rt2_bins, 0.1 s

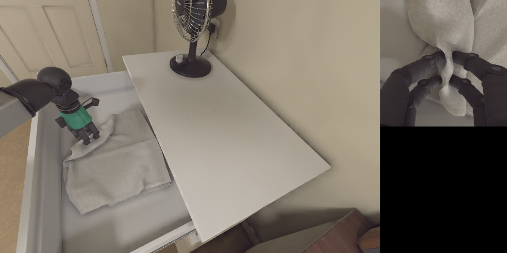R 504 -485 51, -2 -1 -100, -85 -53 2, 4, tips 19 -5 148, 18 16 148, -18 11 148, -18 -10 148. Camera 14 -608 602, 55 -37 -75, -43 -89 12

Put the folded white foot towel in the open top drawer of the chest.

0 137 134 128 127 131 128 255 128 128 128 128 128 128 128 128 128 128 128 128
